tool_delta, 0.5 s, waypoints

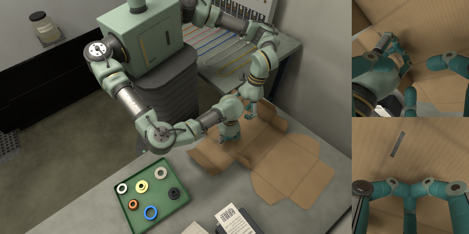R 136 848 482, 3 100 3, 75 -4 66, 0, tips 0 -6 131, 5 3 132, -6 3 132. L 194 727 532, -22 96 -19, 71 29 64, 48, tips 0 32 134, 28 -16 132, -28 -16 133. Base. Camera 869, -9 80 59, 99 12 0

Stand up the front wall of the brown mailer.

R537473412461500500522t500518484i476485472m526487472 L500497494495500502501t500500498i499500500m500500500
